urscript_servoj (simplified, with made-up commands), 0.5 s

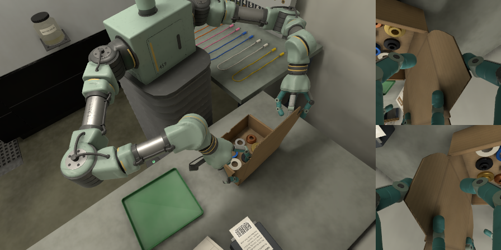R joints 84 46 -84 115 -130 76 106, 542 -129 191, 39 36 -85, -57 82 8, 65, tips 0 -41 147, 35 20 147, -35 21 147. L joints 70 47 -63 109 -130 88 82, 557 162 191, 35 -39 -85, 65 76 -8, 65, tips 0 41 147, 35 -20 146, -35 -21 147. Torso joints 361. Base. Camera 719 -405 869, -49 34 -80, 68 72 -12
right: servoj([1.4676, 0.8087, -1.4658, 2.0045, -2.2607, 1.3286, 1.8529])
right: rq_move(138)
right: set_thumb([0.000, -0.041, 0.147])
right: set_index([0.035, 0.020, 0.147])
right: set_middle([-0.035, 0.021, 0.147])
left: servoj([1.2151, 0.8170, -1.0941, 1.8951, -2.2760, 1.5357, 1.4307])
left: rq_move(138)
left: set_thumb([0.000, 0.041, 0.147])
left: set_index([0.035, -0.020, 0.146])
left: set_middle([-0.035, -0.021, 0.147])
set_torso([0.361])
set_base([0.000, 0.000, 0.0000])

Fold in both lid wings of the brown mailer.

right: servoj([1.4281, 0.7716, -1.4485, 2.1464, -2.5721, 1.4780, 2.3098])
right: set_thumb([0.000, -0.040, 0.147])
right: set_middle([-0.035, 0.020, 0.147])
left: servoj([1.1570, 0.8082, -1.0649, 2.0614, -2.5281, 1.5910, 1.8698])
left: rq_move(139)
left: set_index([0.035, -0.021, 0.147])
left: set_middle([-0.036, -0.020, 0.147])
set_base([0.000, 0.000, -0.0001])
